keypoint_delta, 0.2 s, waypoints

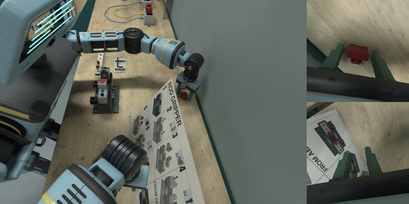R -29 568 156, 0 100 0, -99 0 12, 30. L 221 674 641, 0 100 0, -74 0 67, 58. Base. Camera 694, 7 75 65, 100 -9 0

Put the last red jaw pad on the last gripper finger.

L500500500528500475472500525 B500500500
